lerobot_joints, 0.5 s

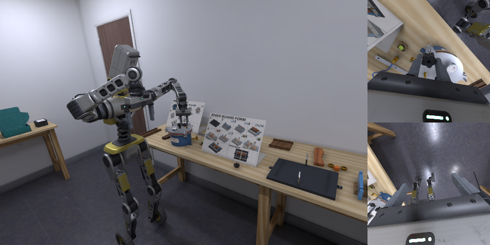R joints 111 32 -80 71 -79 115 -137, 499 -199 437, 0 0 -100, 0 -100 0, 110. L joints 37 104 -46 137 -89 76 155, 260 360 202, 0 0 -100, -89 -45 0, 34. Torso joints 472. Base. Camera 1178 -689 699, -62 71 -33, 77 64 -9
{"right_j1.pos": 110.5, "right_j2.pos": 31.7, "right_j3.pos": -80.1, "right_j4.pos": 70.8, "right_j5.pos": -79.3, "right_j6.pos": 114.9, "right_j7.pos": -137.0, "right_grip.pos": 100, "left_j1.pos": 36.7, "left_j2.pos": 104.1, "left_j3.pos": -46.3, "left_j4.pos": 137.1, "left_j5.pos": -88.7, "left_j6.pos": 75.8, "left_j7.pos": 154.6, "left_grip.pos": 31, "t1.pos": 471.9, "forward.pos": 0.0, "left.pos": 0.0, "turn_left.pos": 0.0}

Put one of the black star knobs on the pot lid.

{"right_j1.pos": 110.5, "right_j2.pos": 31.7, "right_j3.pos": -80.1, "right_j4.pos": 70.8, "right_j5.pos": -79.3, "right_j6.pos": 114.9, "right_j7.pos": -137.0, "right_grip.pos": 100, "left_j1.pos": 33.6, "left_j2.pos": 102.4, "left_j3.pos": -49.9, "left_j4.pos": 137.0, "left_j5.pos": -94.4, "left_j6.pos": 71.9, "left_j7.pos": 156.5, "left_grip.pos": 22, "t1.pos": 471.9, "forward.pos": -0.2, "left.pos": 0.0, "turn_left.pos": 0.0}
